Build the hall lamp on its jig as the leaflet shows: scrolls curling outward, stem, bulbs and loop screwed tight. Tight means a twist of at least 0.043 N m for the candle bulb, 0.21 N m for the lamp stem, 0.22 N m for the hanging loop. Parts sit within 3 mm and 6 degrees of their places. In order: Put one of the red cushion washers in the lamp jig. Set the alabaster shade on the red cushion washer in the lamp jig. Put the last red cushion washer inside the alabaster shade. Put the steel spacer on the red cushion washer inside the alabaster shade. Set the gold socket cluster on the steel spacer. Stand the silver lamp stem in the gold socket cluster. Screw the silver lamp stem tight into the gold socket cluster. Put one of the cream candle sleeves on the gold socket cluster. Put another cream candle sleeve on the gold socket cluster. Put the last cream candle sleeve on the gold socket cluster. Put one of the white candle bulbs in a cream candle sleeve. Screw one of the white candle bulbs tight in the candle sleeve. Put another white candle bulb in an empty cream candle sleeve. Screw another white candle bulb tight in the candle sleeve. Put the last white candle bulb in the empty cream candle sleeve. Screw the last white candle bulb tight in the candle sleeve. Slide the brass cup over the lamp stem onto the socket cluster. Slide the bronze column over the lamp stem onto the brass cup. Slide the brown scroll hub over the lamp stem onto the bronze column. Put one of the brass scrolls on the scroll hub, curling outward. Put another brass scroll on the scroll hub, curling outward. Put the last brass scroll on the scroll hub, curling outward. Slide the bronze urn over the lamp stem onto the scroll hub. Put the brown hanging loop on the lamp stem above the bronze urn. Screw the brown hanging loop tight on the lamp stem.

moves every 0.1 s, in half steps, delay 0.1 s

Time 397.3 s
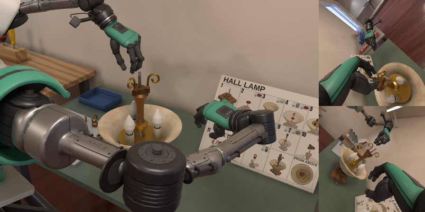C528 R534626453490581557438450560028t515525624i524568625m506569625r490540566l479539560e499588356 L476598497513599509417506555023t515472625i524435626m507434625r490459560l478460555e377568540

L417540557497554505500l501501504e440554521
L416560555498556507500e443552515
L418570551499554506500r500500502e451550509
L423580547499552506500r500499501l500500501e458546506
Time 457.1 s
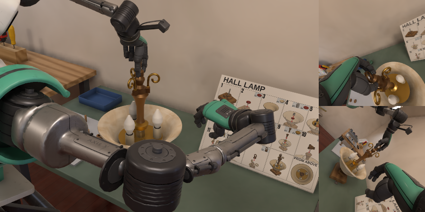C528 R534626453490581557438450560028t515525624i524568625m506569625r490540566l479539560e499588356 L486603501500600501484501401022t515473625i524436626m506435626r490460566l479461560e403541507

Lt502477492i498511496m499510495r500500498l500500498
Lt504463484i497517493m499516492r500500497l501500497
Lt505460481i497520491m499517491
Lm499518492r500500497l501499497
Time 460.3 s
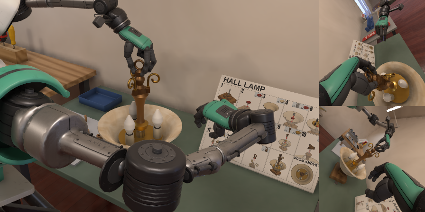C528 R534626453490581557438450560028t515525624i524568625m506569625r490540566l479539560e499588356 L486603501500600500404500529016t514470624i527440625m504438624r490457556l478459551e383560535

L501498502500538500500i493521491m502518491
L501498502500538500500
L503498503498538501500e522516495
L501498504498538501500t504462482i498521491m499517492
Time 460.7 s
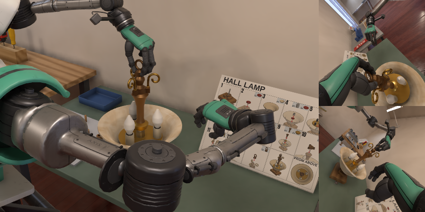C528 R534626453490581557438450560028t515525624i524568625m506569625r490540566l479539560e499588356 L486603500500600500416500554018t514471624i522438625m507437625r490457556l478459551e385566536

L502498506500538500500
L504498505500538500500
L503496503500538500500
L503496503501538502500
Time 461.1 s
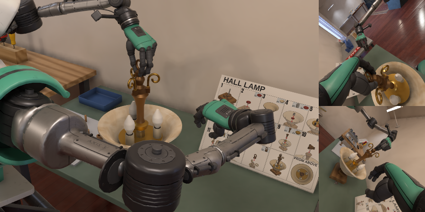C528 R534626453490581557437450560028t515525624i524568625m506569625r490540566l479539560e499588356 L485603501500600500434500576018t514470624i523439625m509436625r490457556l478459551e390570535

L503496503501540502500
L501496504500540500500
L501496504500538500500
L501496504500538500500e535496474
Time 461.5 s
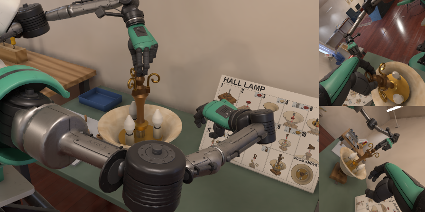C528 R534626453490581557438450560028t515525624i524568625m506569625r490540566l479539560e499588356 L485603501500600500459500591018t514470624i523438625m509436625r490457556l478459551e397573531

L501496504500538500500
L503496503501538502500
L504496505501538502500
L504496505500538500500t505462482m497519492
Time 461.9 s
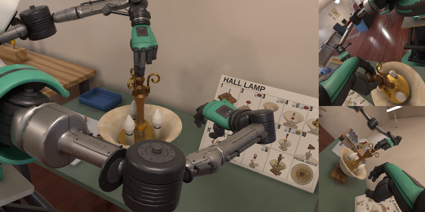C528 R534626453490581557438450560028t515525624i524568625m506569625r490540566l479539560e499588356 L485603501500600500486500599018t514470624i523438625m509436625r490457556l478459551e404573526

L503496503500538500500
L503498503502538499500e540484454
L503498500503538500500
L503496500501530502500
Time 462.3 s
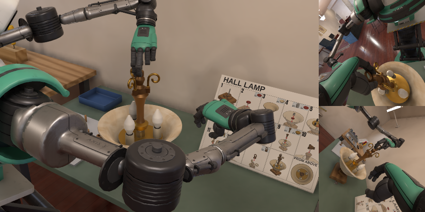C528 R534626453490581557437450560028t515525624i524568625m506569625r490540566l479539560e499588356 L485603501500600500514500599018t515469624i523437626m508435626r490457556l478459551e412572518

L503496500500516500500i497522491m497520491
hold
hold
hold
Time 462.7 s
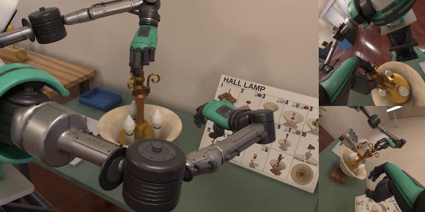C528 R534626454490581557438450560028t515525624i524568625m506569625r490540566l479539560e499588356 L485603501500600499524501597018t516469624i524438625m507435626r490457556l478459551e416571512

hold
L500500500500500500500
hold
hold
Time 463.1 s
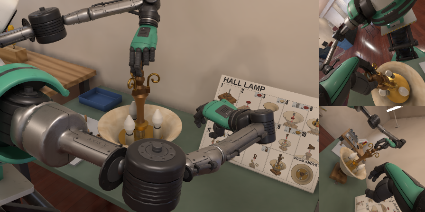C528 R534626453490581557438450560028t515525624i524568625m506569625r490540566l479539560e499588356 L485603501501600499524501597018t515469624i524438625m507435625r490457556l478459551e416571512

hold
L500500500500500500500
Lm499520490
hold
